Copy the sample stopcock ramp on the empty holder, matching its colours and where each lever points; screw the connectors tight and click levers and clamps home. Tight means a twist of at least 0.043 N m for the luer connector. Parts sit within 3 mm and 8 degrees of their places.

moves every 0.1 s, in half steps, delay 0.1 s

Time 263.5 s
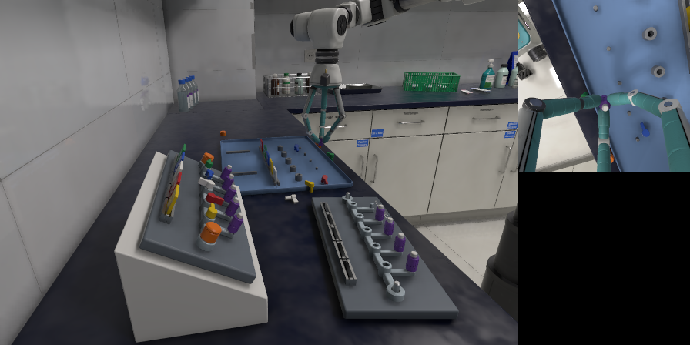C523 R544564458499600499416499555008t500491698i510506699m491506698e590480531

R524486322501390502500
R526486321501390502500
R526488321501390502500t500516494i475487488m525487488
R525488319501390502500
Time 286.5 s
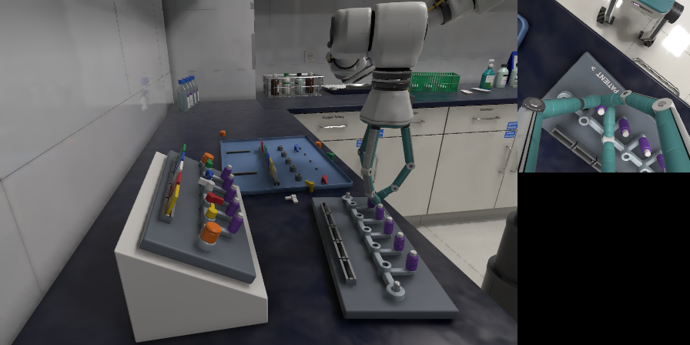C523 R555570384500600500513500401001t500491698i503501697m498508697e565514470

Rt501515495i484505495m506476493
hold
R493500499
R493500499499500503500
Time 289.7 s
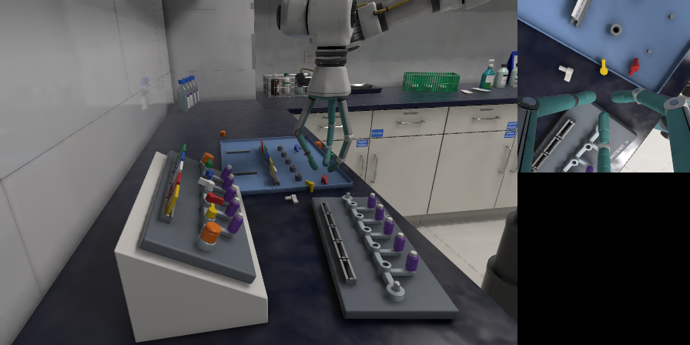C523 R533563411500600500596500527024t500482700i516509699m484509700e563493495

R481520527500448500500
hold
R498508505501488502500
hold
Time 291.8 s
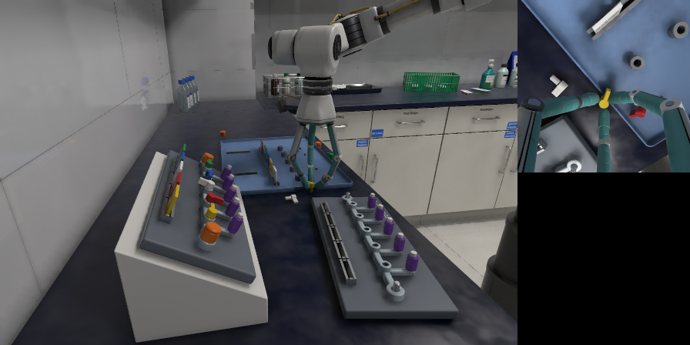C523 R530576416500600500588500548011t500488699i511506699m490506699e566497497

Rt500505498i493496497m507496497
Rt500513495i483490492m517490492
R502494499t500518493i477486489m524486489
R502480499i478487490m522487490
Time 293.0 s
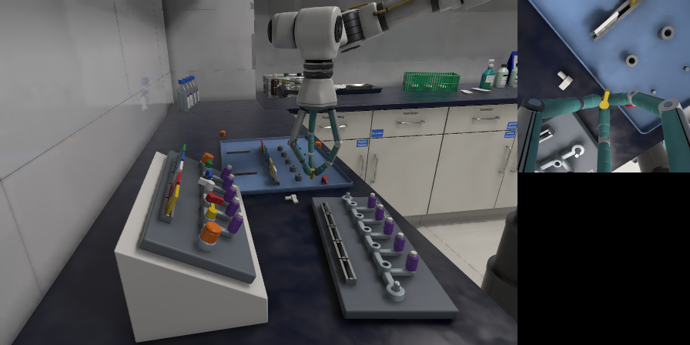C523 R530568416500600500588500548007t500490698i509506698m493505698e565494497

hold
R506494474500506500500
R512492448500514500500
R520488409500526500500
R524484379501534502500
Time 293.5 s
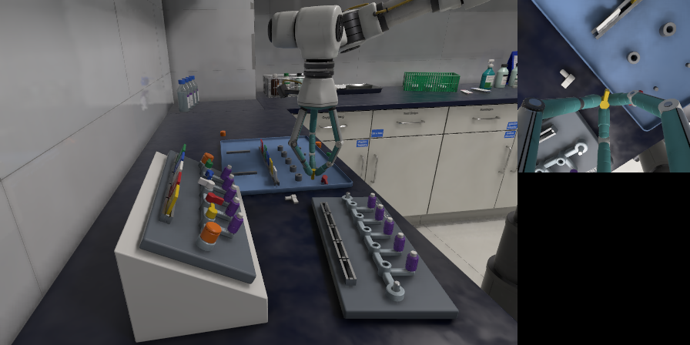C523 R531568412500600500589500545007t500490698i509506698m493505698e563495492

R528480356501542502500t500517494
R530478344501546502500
R533478337500548500500
R534478335501548502500i477486489m522487489
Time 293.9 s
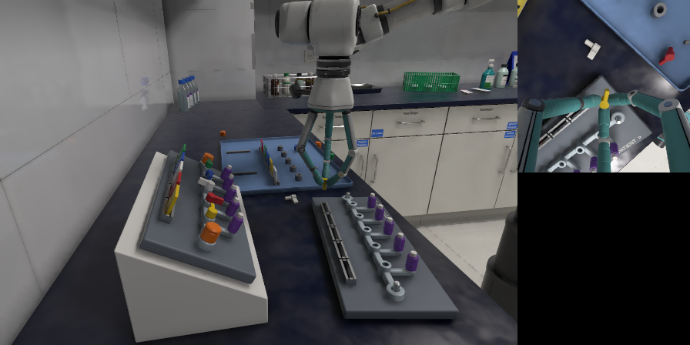C523 R535565390500600501597500524007t500490698i509505698m493505698e557498472

R536478334501548502500
R533478333499548503500t500516494i478486490m521488490
R533480337499548503500
R532482343498546501500
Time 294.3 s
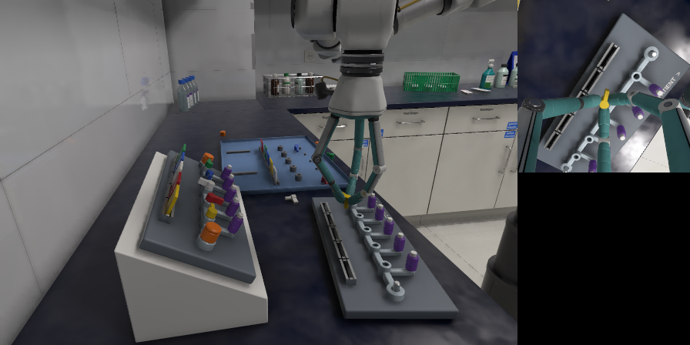C523 R539562365500600501600500499007t500490698i510505698m493505698e555499448

R530490360498542501500
R527496380499536503500
R520514413499526503500
R515526444499516503500
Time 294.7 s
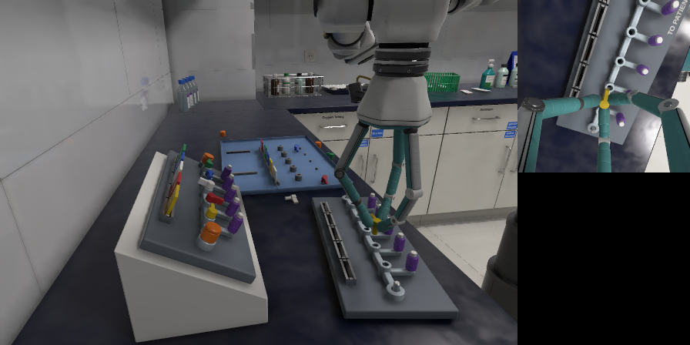C523 R543561343500600502597500477007t500490698i510505698m493505698e558498428

R507526471
R504518486498504501500
hold
hold
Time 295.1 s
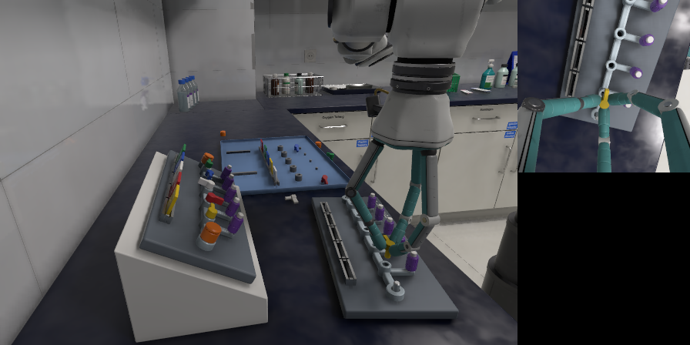C523 R544565338499600501596501472007t500490698i510505698m493505698e560499425

R502498499
hold
Rt500515494m520487490
hold
R502498499499502498500
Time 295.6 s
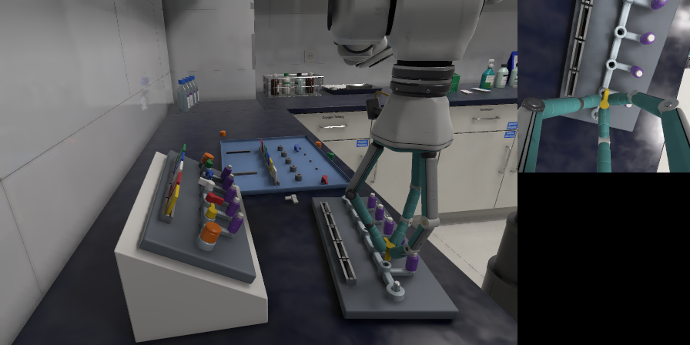C523 R544565338499600501596501471007t500490698i509505698m493505698e560499426

R501500502500506496500
R499502503499510494500t500517494i477486489m522487490
R497502504499512494500
R497504504499510494500
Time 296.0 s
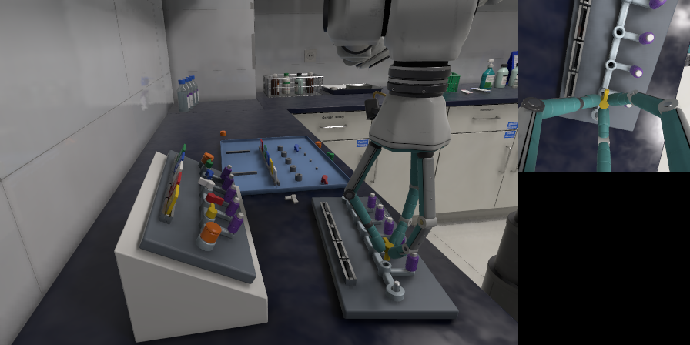C523 R544565339502600501595499468007t500490698i509505698m493504698e560500426

R499506503
R501508502t500516494i478486489m520488490
Ri479486489
R502504499t500515494i479487490
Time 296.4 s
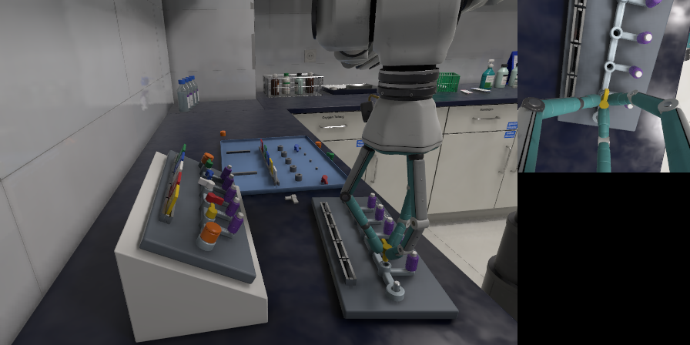C523 R544566339504600500594496465007t500490698i509505698m493504698e560500426

R499502498t500516494
R501502497i478486489
R504502495m521487490
R507500496
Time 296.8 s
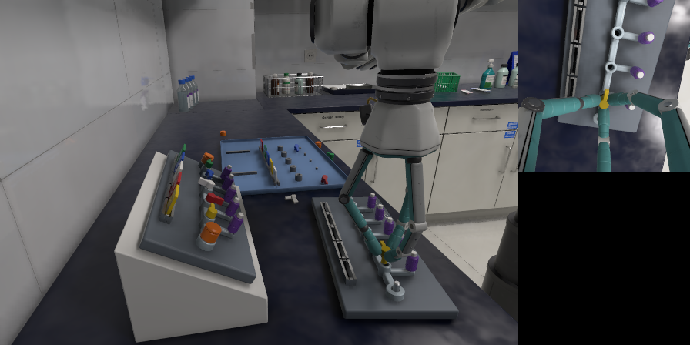C523 R543567339504600500594496465007t500490698i509505698m493504698e560500426

R509500500
R506500503
R503500505
R500502504
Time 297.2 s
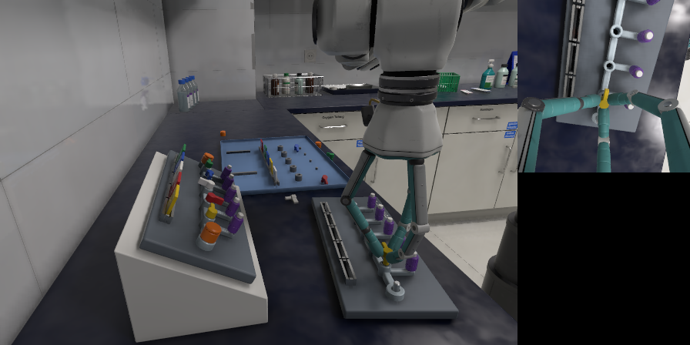C523 R544567339504600500594496465007t500490698i509505698m493504698e560501426

R500504500
R501506497
R501510497
R502512499
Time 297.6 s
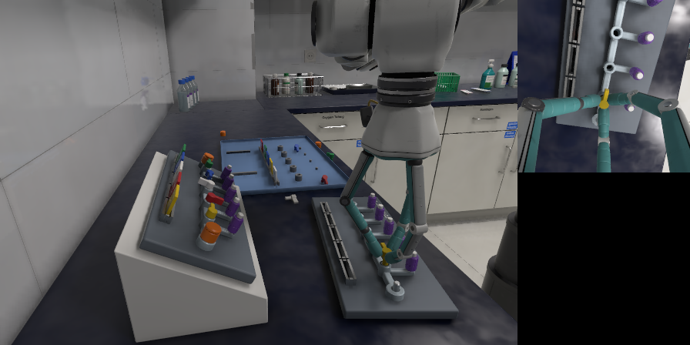C523 R544568339504600500594496465007t500490698i509505698m493504698e560501426

R502512499
R502512499
R502512499
R502510499
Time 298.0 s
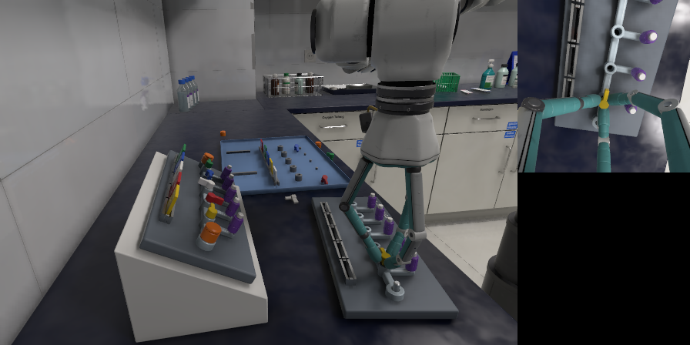C523 R544570339504600500594496465007t500490698i509505698m492504698e561502426

hold
hold
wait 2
R500500500
R500496500t500512496i483488492m516490493
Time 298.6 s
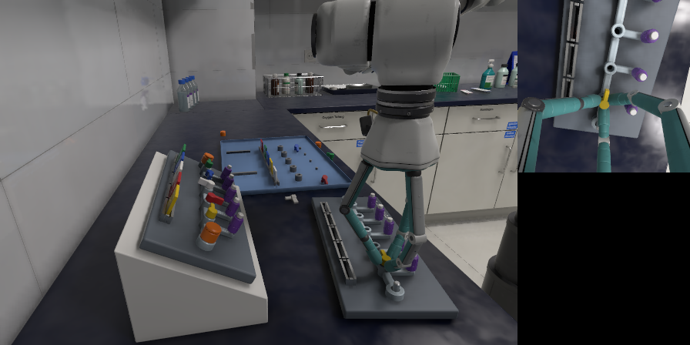C523 R544571339504600500594496465007t500490698i510506698m492505698e561502426

Rt500504499i494496498m506496498
Rt500499500i501500500m499500500
Rt500499500i501501500m499500500
Rt500498500i501500500m499500500
Rt500498500i502500500m499500500
Rt500497500i502501500m498501500
Rt500499500i502501499m498501499
hold
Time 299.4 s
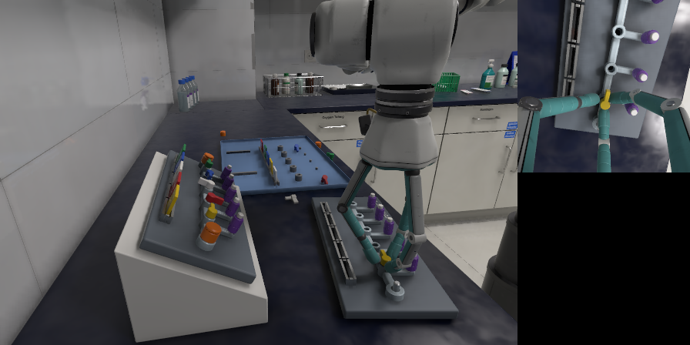C523 R544571339504600500594496465016t500486698i513508698m489507698e561502426

Rt500498500i501501500m497502500
Rt500497501i502501501m496502501
Rt500497501
Rt500498501
hold
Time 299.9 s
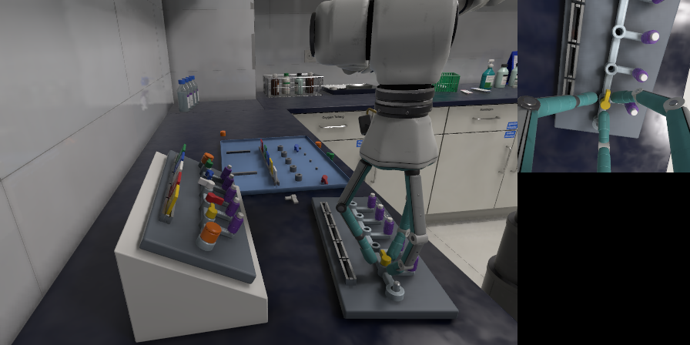C523 R544571339504600500594496465022t500483699i515509699m485509699e561502426

hold
R506478499501492502500t500499500
R513462499501480502500t500497500i502501500m498501500
R527456499499452503500
R541466500497424504500
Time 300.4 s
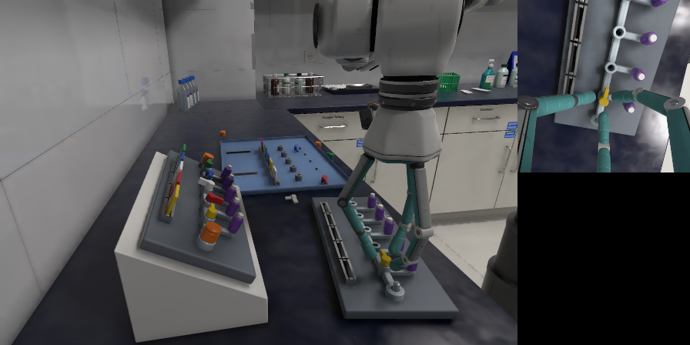C523 R545567339503600500596497474026t500480699i517510699m483510699e560500426

R550484500498404505500
R552502499498400505500
R543522499500420504500
R530534500501448502500
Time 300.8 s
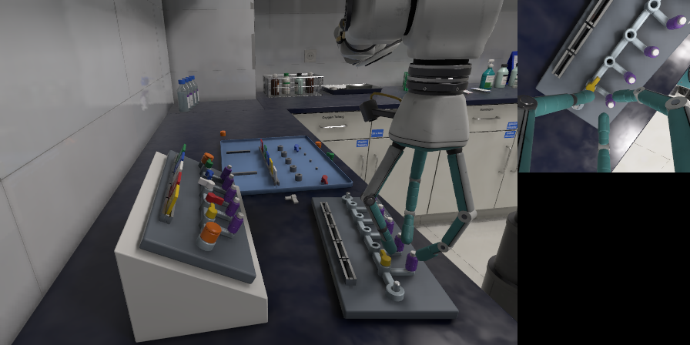C523 R552566339500600500597500523027t500480699i517510699m483510699e559499428

R516530500
Rt500502500i499499500m502499500
R504506500500496500500t500508500i494496500m506496500
Rt500504500i498499500m502499500
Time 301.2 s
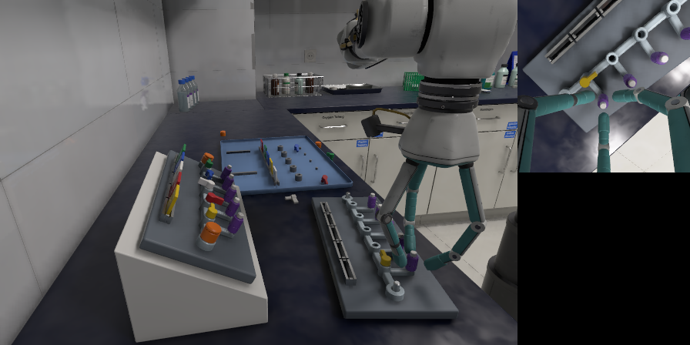C523 R553570339500600500594500533022t500483699i515509699m485509699e559500428

Rt500505498i493496498m506496498
R502498499t500510496i486492495m514492495
Rt500516495i480488492m520488492
hold
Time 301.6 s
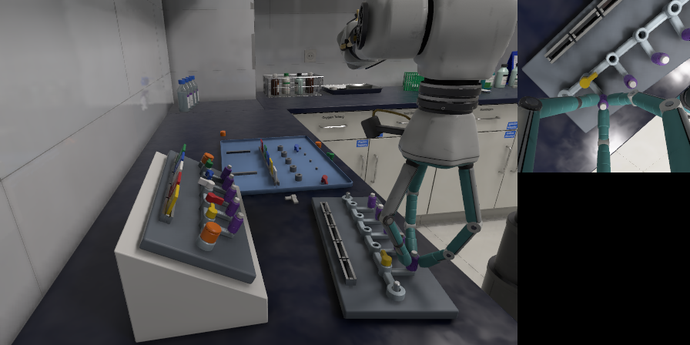C523 R553570339500600500594500534008t500488698i509505698m491505698e559500428

hold
Rt500513495
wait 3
R502500499500518500500
R502500499500540500500
R503500498500572500500
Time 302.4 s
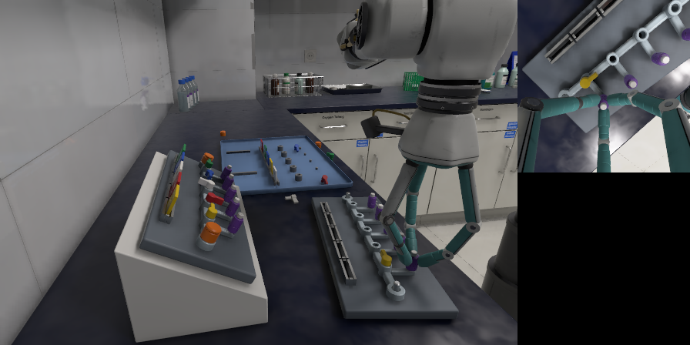C523 R553570339500600500595500530008t500489698i509505698m491505698e560500428

R503498498501594502500
R503498498501602502500
R503498501500600500500t500510497i484495494m510489495
R503498501500594500500t500509497i484498495m506489496e513526499
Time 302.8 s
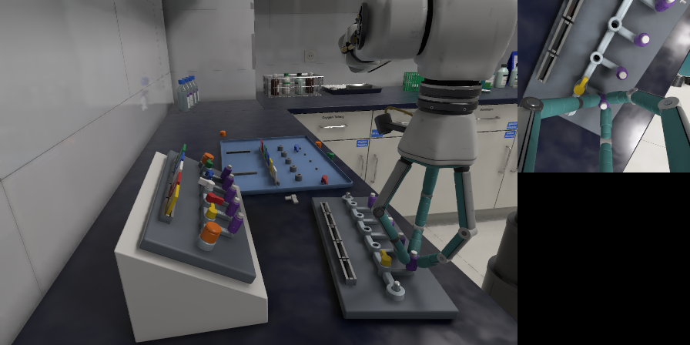C523 R553570339500600500599500484009t500489698i512502698m495508697e561503427

R504498503500590500500t500510497i480499494m506486496
R503498501500588500500t500508498i485501496m504487497
R503498498501584502500i487503497m506485496
R501498497501562502500t500508497i488505497m506483495
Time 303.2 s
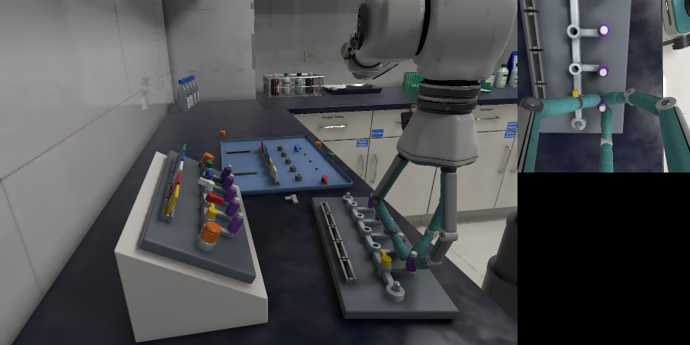C523 R553570339500600500580500440008t500489698i508500697m493509698e563507427

Rt500509497i488505497m506481494
Rt500511496i486503496m508479493
R499500498t500513495i487496495m508479493
Rt500514495i489492495m508478493
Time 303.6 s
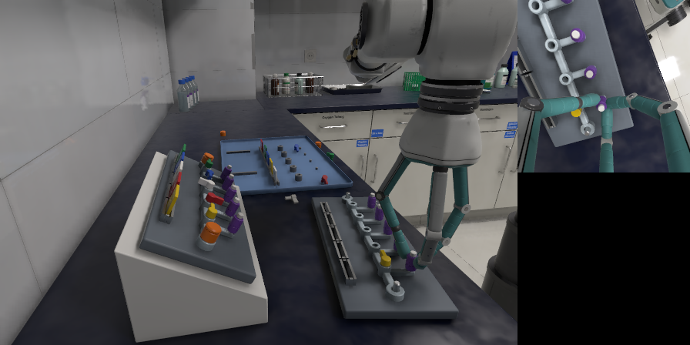C523 R554570339500600501566500425008t500488698i504507697m494508697e563507427

hold
Rt500515494i490492495m507478493
Rt500514495i491492495
Rt500511496i493494496m509489495
Rt500504499i498498499m502495499
Rt500499500i500501500m499500500
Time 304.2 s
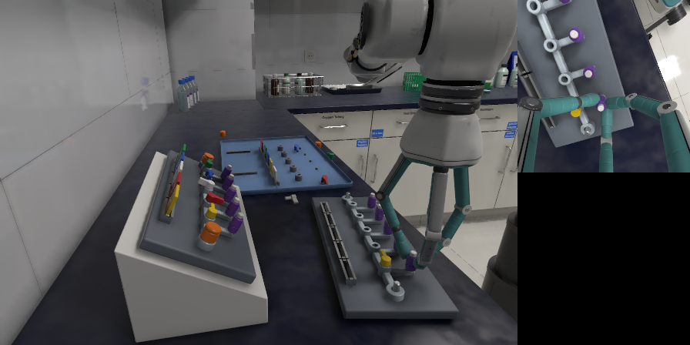C523 R554570339500600501565501424008t500487698i505507697m495508697e564507427

Ri501501500m498500500
Rt500498500m497500500
Rt500498500i502500500m497500500
Rt500495500i506502500m494501500
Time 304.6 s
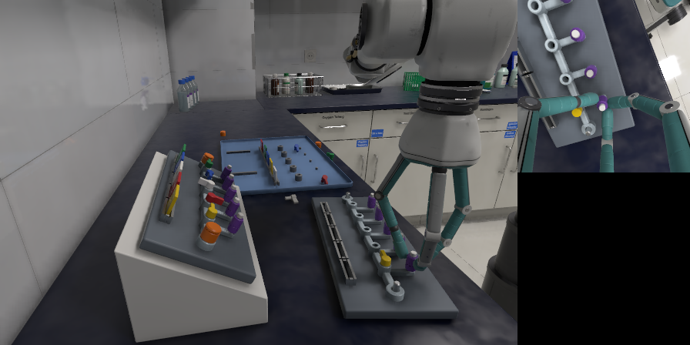C523 R553570339500600501566501424013t500485698i507509697m492510698e563507427

Rt500496501i510503501m492501501
Rt500497501i510502502
Rt500498501i506501502m496500502
Ri502500501m498500501
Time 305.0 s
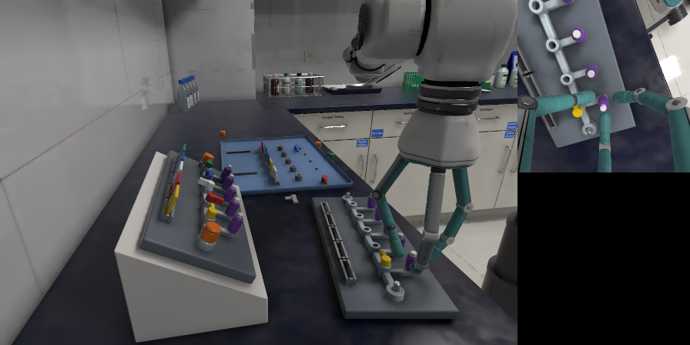C523 R553570339500600501566501425028t500480700i518511699m483511699e563507427

hold
Rm499500500
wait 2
Ri500499500
hold
R502490499500498500500
R503476496500492500500
R501470497500480500500
R501476497500462500500
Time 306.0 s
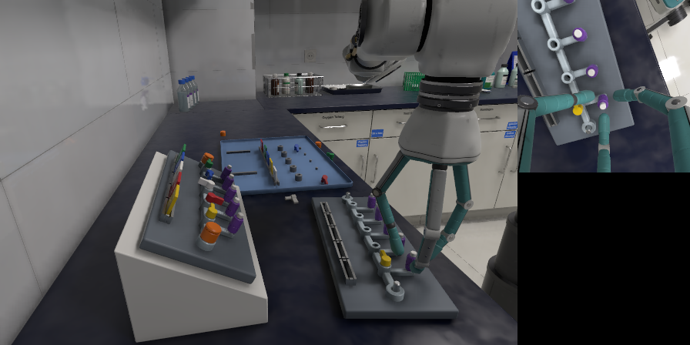C523 R553568339500600501568500427028t500480700i518510699m482511700e563506427

R502488499500436500500
R503494498500406500500
R503496498500384500500
R503498498500370500500
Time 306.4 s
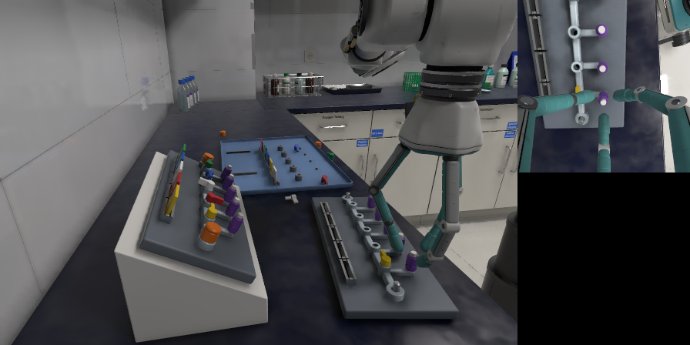C523 R553566339500600500592500461028t500480700i518510699m482511700e561503427

R502498499500364500500
R502498499502362499500
R502498499502362499500
R502498499502362499500e492480502
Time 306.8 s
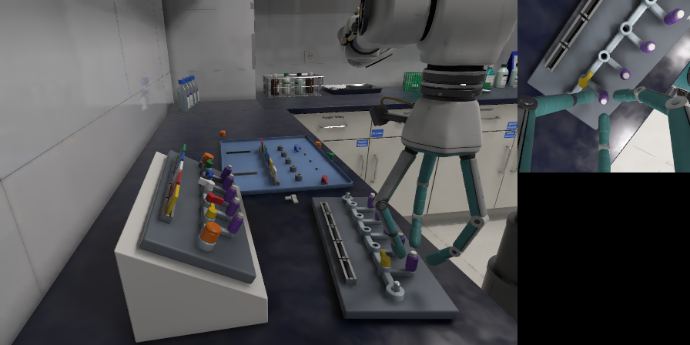C523 R553566339500600501595500532028t500480700i518510699m482511700e559498427

R502506499500372500500
R503518501500390500500
R503524501500420500500
R503520501500452500500
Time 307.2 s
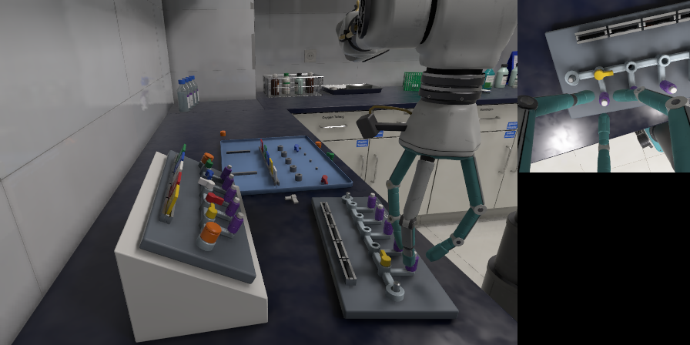C523 R553568339500600500559500581028t500480700i518510699m482511700e558496428

R502510499
hold
hold
R503498498
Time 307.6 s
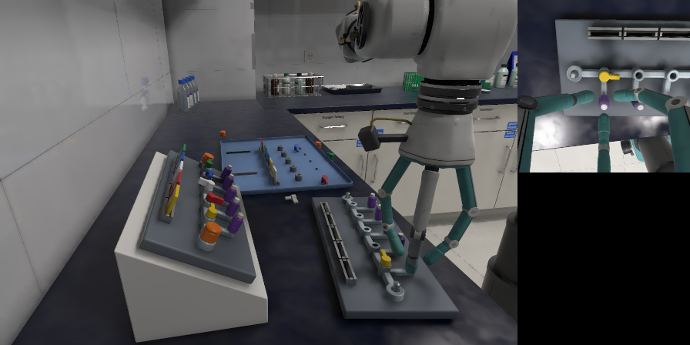C523 R553570339500600500550500586028t500480700i518510699m482511700e558497428

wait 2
Rt500506500i495497500m505497500
Rt500511500i490495500m510494500
Rt500503499i496498499m504497499
Rt500509497i489494496m511493496
Rt500500501i500499500m503498500
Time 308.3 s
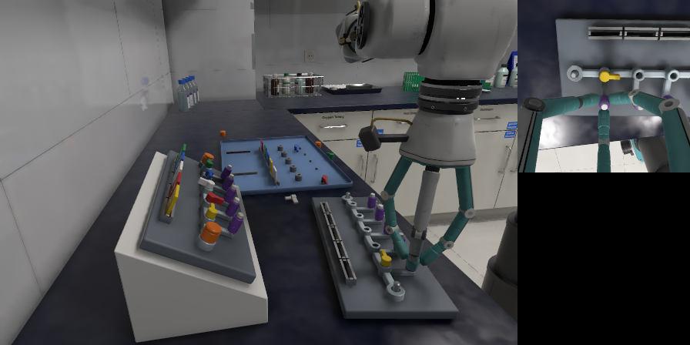C523 R553570339500600500550500586013t500487699i512507699m489506699e558497428

Rt500504499i494497498m506497498
Rt500510497i486492495m513493495
Rt500513494i482490492m516491492
Rt500510497i486492495m513492495
Rt500510497
R502500499i486492494m513492494
